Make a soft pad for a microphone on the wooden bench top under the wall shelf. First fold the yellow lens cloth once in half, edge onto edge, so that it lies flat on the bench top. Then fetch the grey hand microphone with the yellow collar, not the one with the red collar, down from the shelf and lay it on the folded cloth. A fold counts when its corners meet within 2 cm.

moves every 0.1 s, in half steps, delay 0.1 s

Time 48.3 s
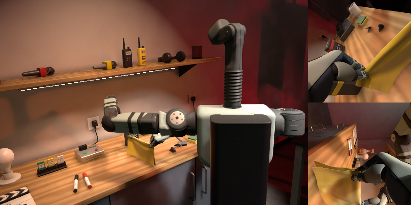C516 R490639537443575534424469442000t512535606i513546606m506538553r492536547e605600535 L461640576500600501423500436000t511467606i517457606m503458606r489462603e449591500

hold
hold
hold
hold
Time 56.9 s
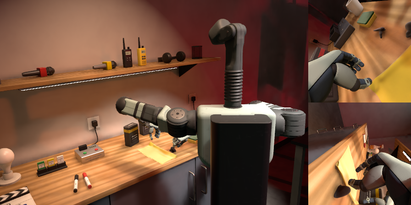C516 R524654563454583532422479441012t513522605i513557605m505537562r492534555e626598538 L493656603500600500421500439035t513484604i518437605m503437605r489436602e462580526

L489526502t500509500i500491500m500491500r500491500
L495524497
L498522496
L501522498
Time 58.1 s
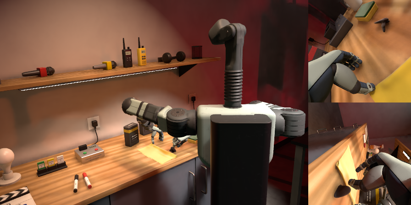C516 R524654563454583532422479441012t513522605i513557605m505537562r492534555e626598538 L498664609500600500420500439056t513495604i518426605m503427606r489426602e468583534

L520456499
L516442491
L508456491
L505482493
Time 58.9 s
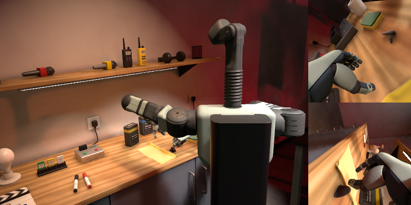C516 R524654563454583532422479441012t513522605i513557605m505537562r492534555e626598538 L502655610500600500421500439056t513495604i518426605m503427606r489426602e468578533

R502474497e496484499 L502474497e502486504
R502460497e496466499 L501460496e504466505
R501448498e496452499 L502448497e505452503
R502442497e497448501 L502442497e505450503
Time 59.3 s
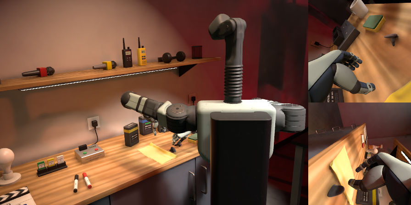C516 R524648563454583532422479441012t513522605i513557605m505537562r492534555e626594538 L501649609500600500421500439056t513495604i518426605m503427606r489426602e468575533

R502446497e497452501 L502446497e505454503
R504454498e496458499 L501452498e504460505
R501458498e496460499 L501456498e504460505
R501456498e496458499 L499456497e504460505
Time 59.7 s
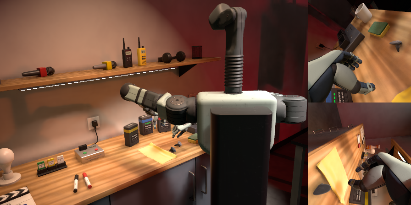C516 R524637563454583532422479441012t513522605i513557605m505537562r492534555e626582538 L501637610500600500421500439056t513495604i518426605m503427606r489426602e468562533

R501456496e496456499 L502454497e504458505
R502460497e496460499 L502460497e505460506
R502474497e494472498 L502474497e505470506
L502488497
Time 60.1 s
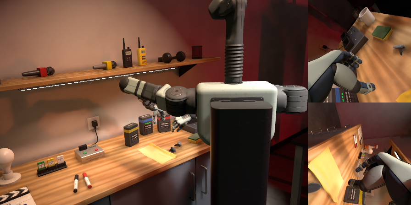C516 R524629563454583532422479441012t513522605i513557605m505537562r492534555e626575538 L502630609500600500421500439056t513495604i518426605m503427606r489426602e468556533

hold
hold
hold
hold
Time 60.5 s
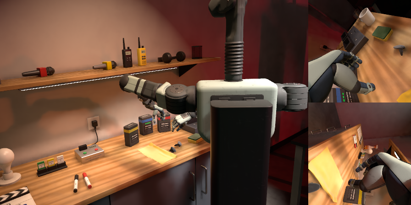C516 R524629563454583532422479441012t513522605i513557605m505537562r492534555e626574538 L502629610500600500420500439056t513495604i518426605m503427606r489426602e468554533

R528498495498504499500 L502462490503488499500t500502500i500498500m500498500r500498500
R553500490496510499500 L501426484504476501500t500506500i500495500m500494500r500495500
R573496485494514498500 L501398481507466500500t500508500i500492500m500492500r500492500
R583494482494514498500 L499390480507462500500
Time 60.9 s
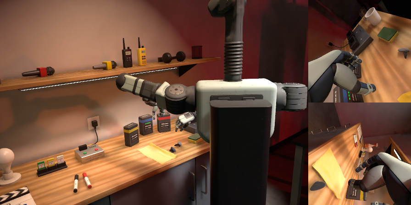C516 R530629563456584532419478445012t513522605i513557605m505537562r492534555e631573538 L501620608500600502428501431062t513498604i518423605m503423606r489423603e465551529

R589498484492516497500e582502484 L498388482506460499500
R589504484492516497500e581508478 L497390483504462501500
R587504487492516497500e576504475 L502388487506462502500
R584500488492516497500e574494471 L506384487507460500500
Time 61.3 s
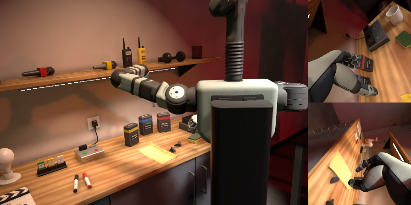C516 R549630560461586533413478456012t513522605i513557605m505537562r492534555e649574534 L501597605499600507450505414072t513503604i518418605m503419606r489418603e460546520

R584498488492516497500e572494467 L507384483507460500500
R585498490492514497500e566496465 L502386480506460499500
R583496489492514497500 L501388481506460499500
R581494488492516497500 L500386486507460500500
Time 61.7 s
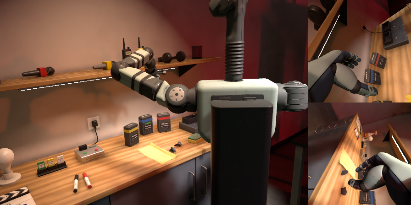C516 R568629557467589532408477468012t513522605i513557605m505537562r492534555e668572525 L501571602497599512480511403072t513503604i518418605m503419606r489418603e463534517

R584496488493516495500 L497390486506462502500
R586498489495516497500 L497388483506462502500e555414484
R584500488494516498500 L494388484507458500500e570402473
R583502485492516497500 L489388485507454500500e582402467
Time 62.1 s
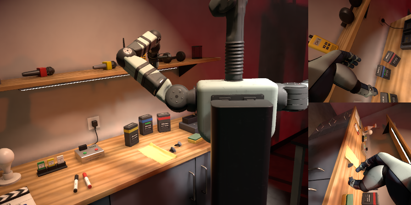C516 R586629555473591531404478481012t513522605i513557605m505537562r492534555e680570515 L500548600493599515509516402072t513503604i518418605m503419606r489418603e473517513

R585500486492516497500 L476398488507452500500e587414473
R587498487492516497500 L463410494507454500500e586428477
R587500487492516497500 L447428502507464500500e573450485
R584502488492516497500 L433440509506474502500e552474499
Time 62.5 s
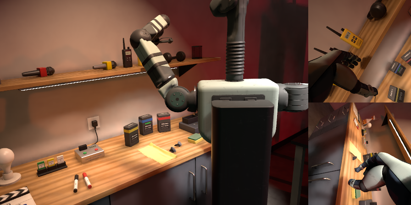C516 R602629553477593529403479492012t513522605i513557605m505537562r492534555e688568505 L494531598489598517537520409072t513503604i518418605m503419606r489418603e486505508

R581502488492516497500 L420458513504480501500e527492517
R580500487493514495500 L414472516503482499500
R578500486493514495500 L411488519502482501500
R578498486492516497500 L413498520503482502500
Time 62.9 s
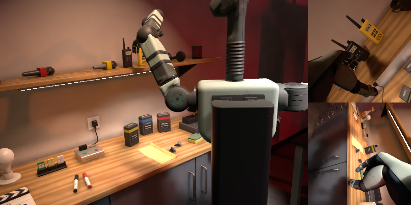C516 R619630550482595527402481503012t513522605i513557605m505537562r492534555e695567492 L478522602487598517550522416072t513503604i518418605m503419606r489418603e493501510

R581496488492516497500 L410500521504484501500
R586494489492516497500 L408498521504484501500
R586496489492516497500 L409498519503482499500
R583500489492516497500 L410500518503482499500
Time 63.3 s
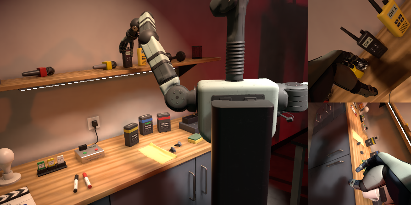C516 R637629548487596523403483516012t513522605i513557605m505537562r492534555e699565480 L459522607484597518559523423072t513503604i518418605m503419606r489418603e494505518

R570500490495512497500 L413498517504484501500
R555498492497510498500 L415492517506484502500
R531498494497506498500 L424490515505486503500
R511498495 L432490514503488502500
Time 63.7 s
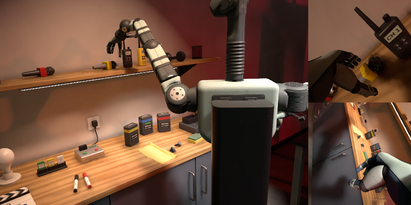C516 R651629546490597521404485525012t513522605i513557605m505537562r492534555e700565472 L441522611482597518568525431072t513503604i518418605m503419606r489418603e498516534

L451496505501492498500
L477502498
L495500497
L502498497502500501500
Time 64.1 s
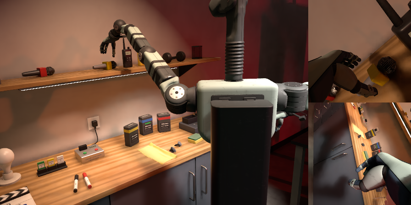C516 R651629546491598520404486525012t513522605i513557605m505537562r492534555e700564471 L433521613482597517571525434072t513503604i518418605m503419606r489418603e493523537

hold
hold
hold
hold
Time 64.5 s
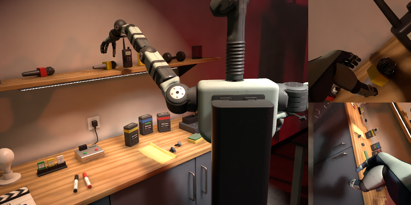C516 R651629546491598520404486525012t513522605i513557605m505537562r492534555e700564471 L433521613481597518571526435072t513503604i518418605m503419606r489418603e493523537

R497498498 L497500493
R497498498 L497500493
hold
hold
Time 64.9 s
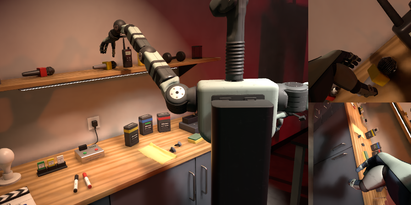C516 R651629546491598520404486525012t513522605i513557605m505537562r492534555e700564471 L433521613481597518571526435072t513503604i518418605m503419606r489418603e492523537

L493524500e505492496
L484548506e504486491
L483558510
L482550512
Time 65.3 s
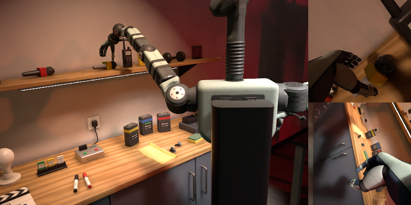C516 R651629546491598520404486525012t513522605i513557605m505537562r492534555e700564471 L430529614481597518571526435072t513503604i518418605m503419606r489418603e492521535

L486542510
L490534508
L494528505
L495524504
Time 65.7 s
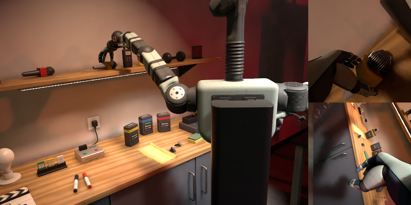C516 R650629546491598520404486525012t513522605i513557605m505537562r492534555e700564471 L428537617481597518571526435072t513503604i518418605m503419606r489418603e491522535

L497514501
hold
hold
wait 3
L503498495
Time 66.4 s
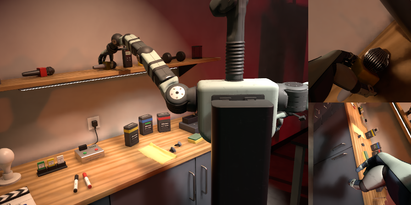C516 R651629546491598520404486525012t513522605i513557605m505537562r492534555e700564471 L427539618481597518571526435072t513503604i518418605m503419606r489418603e490523536

L505498496
hold
hold
hold
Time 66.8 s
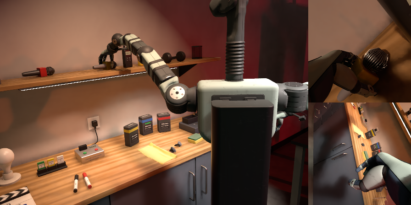C516 R651629546491598520404486525012t513522605i513557605m505537562r492534555e700564471 L428539618481597518571526435072t513503604i518418605m503419606r489418603e490522535

Lt500496500i500504500m500503500r500502500
Lt500494500i500506500m500504500r500504500
Lm500505500
Lt500495500i500506500m500505500r500504500
Lt500495500i500506500m500505500r500504500
Lt500495500i500506500m500505500r500504500
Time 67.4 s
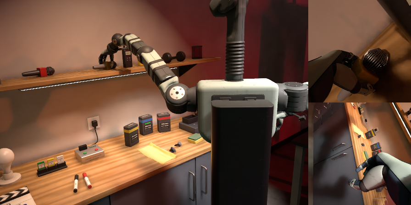C516 R651629546491598520404486525012t513522605i513557605m505537562r492534555e700564471 L428539618481597518571526435061t513497604i518424605m503424606r489422602e490522535

Lt500495500i500501500m500505500r500504500
Lt500495500m500505500r500504500
Lt500496500m500505500r500504500
Lt500499500i500501500m500501500r500505500
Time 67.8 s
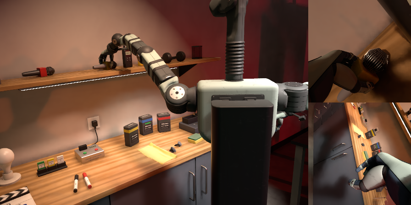C516 R650629546491598520404486525012t513522605i513557605m505537562r492534555e700564471 L428539618481597518571526435051t513492604i518428605m503429606r489427602e490522535

Lt501488499i499509500m500504499r500507500
Lt501476496i499516499m500507498
Lt502467492i499520498m500511498
Lr500501500
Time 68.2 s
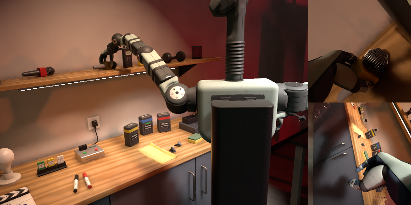C516 R650629546491598520404486525012t513522605i513557605m505537562r492534555e700564471 L428539618481597518571526435047t513490604i518430605m503430605r489433603e490522535

Lt502467491i500520497m500512498r500502500
hold
hold
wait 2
L502484494
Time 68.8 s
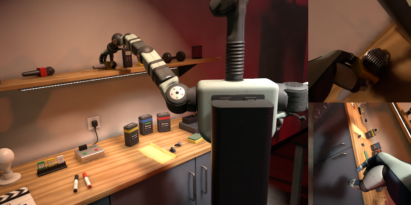C516 R651629546491598520404486525012t513522605i513557605m505537562r492534555e700564471 L428538618482597518571525435046t513488605i518430605m503430605r489435603e490522535

L505468489
L510454482
L513452475
L510464478
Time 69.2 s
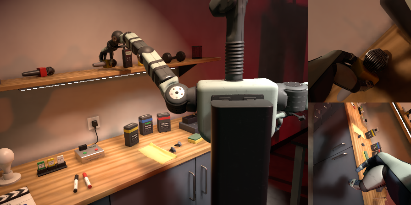C516 R650629546491598520404486525012t513522605i513557605m505537562r492534555e700564471 L429533616482597517571525434046t512489605i518431605m503431605r489435603e492521535

L507484486
hold
hold
hold
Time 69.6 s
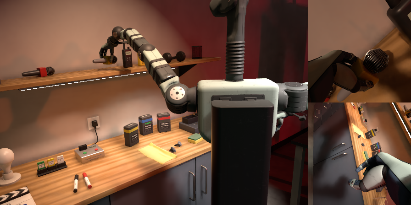C516 R651629546491598520404486525012t513522605i513557605m505537562r492534555e700564471 L430530614481597518571526435046t512489605i518431605m503431605r489435603e492520535

hold
L531498483500510500500
L568500472500522500500
R501498496 L601494463502532501500
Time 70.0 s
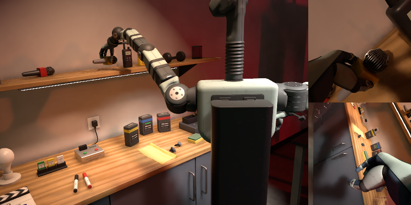C516 R650629547491598520404486525012t513522605i513557605m505537562r492534555e700564471 L431531614482597518570525433046t512489605i518431605m503430605r489435603e492517532

L606490459502532501500
L590492465500528500500
L571498479498524499500e485488455
L560502488498520499500e458516480
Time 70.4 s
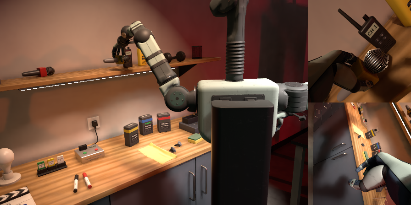C516 R651629546491597520404486525012t513522605i513557605m505537562r492534555e700564472 L453530606486596522552527419046t512489605i518431605m503431605r489435603e489503509

L565502484498522499500e434540493
L581504474498528499500e432548497
L596506467498534499500t504467490e443546495
L601508463500536500500e453540497
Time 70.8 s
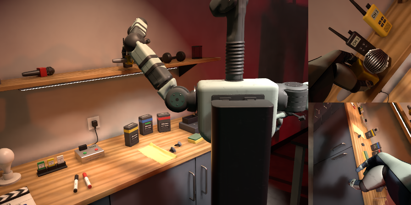C516 R650629547491598520404486525012t513522605i513557605m505537562r492534555e700564472 L468531604490597524537526411045t512489605i518431605m503431605r489435603e475512507

L598520463501538498500e456540496
L590542465501538498500e453550497
L573564465498538499500e448564501
L551582465498536499500
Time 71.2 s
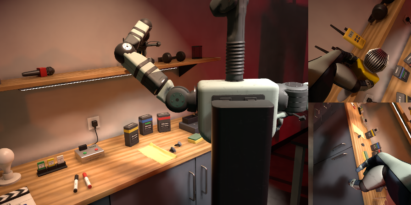C516 R651629546491598520404486525012t513522605i513557605m505537562r492534555e700564472 L486536597495596526515527405045t513488605i518431605m503431605r489435603e468519506

L532598464499534497500
L521606466499532497500e445612498
L514610466499528497500e454622503
L510614468498526499500e463622494
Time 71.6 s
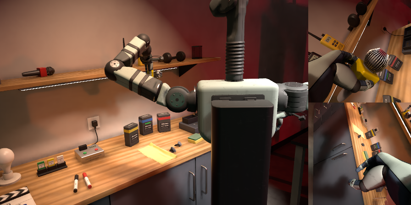C516 R650629546491598520404486525012t513522605i513557605m505537562r492534555e700564472 L494555590502596526491527404045t513488605i518431605m503431605r489435603e456538505

L510612468498524499500
L507610469500524500500
L508604471500524500500
L505606472500524500500e494576457
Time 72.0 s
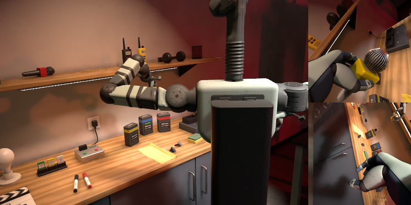C516 R650629546491598520404486525012t513522605i513557605m505537562r492534555e700564472 L495579585507597525474526407045t513488605i518431605m503431605r489435603e449562501

L505608472500526500500
L502610472500526500500t502468491m501512498r500501500
L502608472501524498500
L502610470500524500500
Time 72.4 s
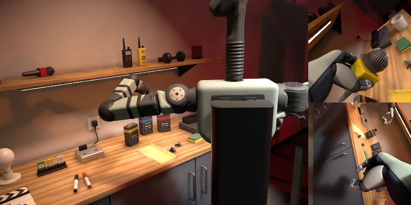C516 R650629546491598520404486525012t513522605i513557605m505537562r492534555e700564472 L496603579511597523458526413045t513488605i518431605m503431605r489436603e449577491

L503610468500524500500
L503610468500524500500
L506606467500524500500
L507602469500524500500
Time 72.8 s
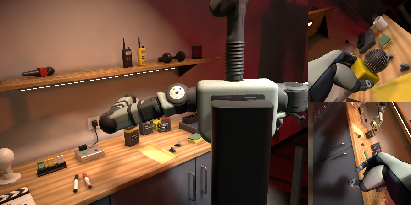C516 R650629546491598520404486525012t513522605i513557605m505537562r492534555e700564472 L497626573515597521444526421045t513488605i518431605m504431606r489436603e450586482

L505590475500520500500e506516499
L504576481500516500500
L505562489
L503556495500504500500
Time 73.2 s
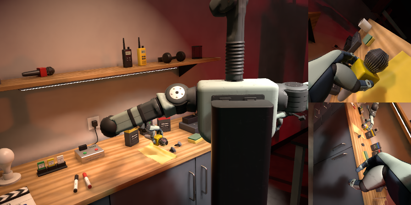C516 R650629546491598520404486525012t513522605i513557605m505537562r492534555e700564472 L498646568518597518433526430045t513488605i518431605m504431606r489436603e452589480

L502550497
L501540498
L502528497e508520503
L502520497e507518500
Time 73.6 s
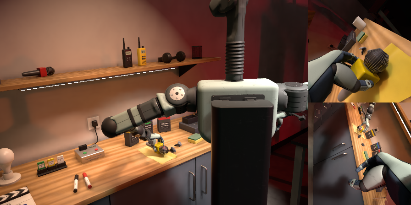C516 R650629546491598520404486525012t513522605i513557605m505537562r492534555e700564472 L499657568518597518432526432045t513488605i518431605m504431606r489436603e452591483

L502514497
L501504498
hold
hold
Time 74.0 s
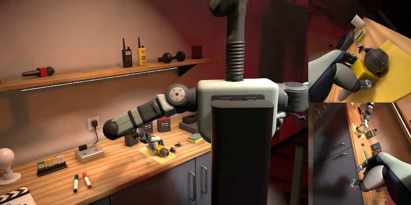C516 R650629546491598520404486525012t513522605i513557605m505537562r492534555e700564472 L499661568518597518432526432045t513488605i518431605m504431606r489436603e453593483

L499502497t501474494i499516498m500509498
Lt500490499i499506500m500504500
Lt500501500i500499500m500499500
Lr500499500
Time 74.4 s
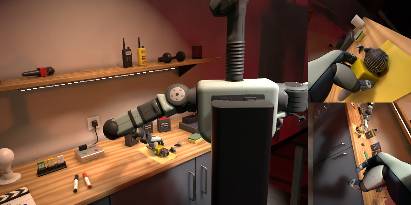C516 R650629546491598520404486525012t513522605i513557605m505537562r492534555e700564472 L499661568518597518432526432047t513489605i518430606m504430606r489436603e453593483

Lr500498500
Lt501500500i500499500m500499500
Lt500502500i500498500m500498500r500496500
Lt500506500i500494500m500494500r500492500
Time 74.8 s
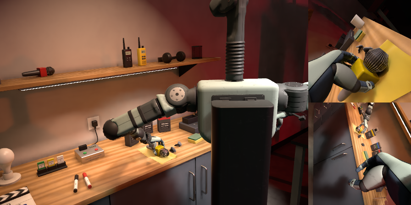C516 R650629546491598520404486525012t513522605i513557605m505537562r492534555e700564472 L499661568518597518432525432051t513491605i518428605m504428606r489435603e453594483

Lt500511499i500490499m500492499r500489500
Lt500510499i499488499m500490499r500488500
L501498498t500509500i499491500m500490500r500489499
Lt500505500i499496500m500494500
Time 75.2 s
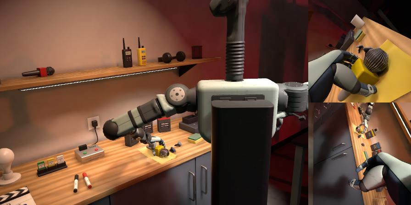C516 R650629546491598520404486525012t513522605i513557605m505537562r492534555e700564472 L499661568518597518432526432071t513501604i518416605m504419605r489422603e453594483

Lt500502500i500501500m500499500
Li500503500m500502500
Li500503500
hold
Lm500501500
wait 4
L497498501
